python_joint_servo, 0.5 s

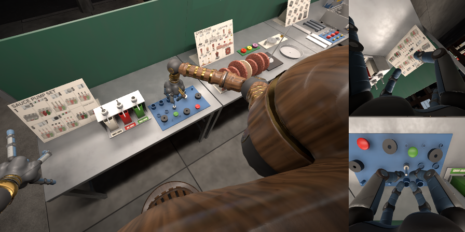R joints 60 58 -97 90 58 -84 -13, 665 -344 932, 0 0 -100, 68 74 0, 25, tips 0 -23 179, 23 0 179, 0 22 179, -22 0 179. L joints 100 77 -125 133 9 -46 -23, 570 438 1082, 75 2 -66, -3 100 0, 57, tips 0 39 179, 146 0 158, 0 -38 179, -145 0 158. Torso joints 544. Base. Camera 94 -33 1773, 45 -25 -86, -48 -88 0
right.servo_j([1.045, 1.008, -1.691, 1.577, 1.006, -1.469, -0.231])
right.gripper.move(0.025)
right.move_thumb(0.000, -0.023, 0.179)
right.move_index(0.023, 0.000, 0.179)
right.move_middle(0.000, 0.022, 0.179)
right.move_ring(-0.022, 0.000, 0.179)
left.servo_j([1.749, 1.336, -2.182, 2.323, 0.164, -0.801, -0.394])
left.gripper.move(0.057)
left.move_thumb(0.000, 0.039, 0.179)
left.move_index(0.146, 0.000, 0.158)
left.move_middle(0.000, -0.038, 0.179)
left.move_ring(-0.145, 0.000, 0.158)
torso.move(0.544)
base.move(0.000, 0.000, 0.000)

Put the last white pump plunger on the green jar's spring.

right.servo_j([1.045, 1.003, -1.695, 1.568, 0.997, -1.462, -0.234])
right.move_thumb(0.000, -0.022, 0.179)
right.move_middle(0.000, 0.023, 0.180)
right.move_ring(-0.023, 0.000, 0.179)
left.gripper.move(0.058)
left.move_middle(0.000, -0.039, 0.179)
left.move_ring(-0.146, 0.000, 0.158)
